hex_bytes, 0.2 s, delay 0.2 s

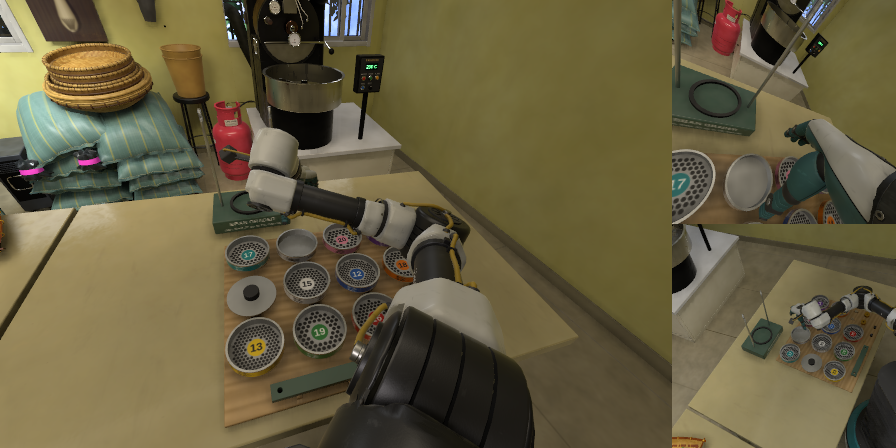R -80 422 562, 3 100 4, 20 -5 98, 96, tips 15 -12 123, 21 106 124, 4 106 125, -13 107 122, -28 104 102. Base. Head -62 38. Camera 589, 4 65 76, 100 -6 0

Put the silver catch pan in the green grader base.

7F87FC81F7F47FC834000800800800800800800800800800800800800800800800800800800800800
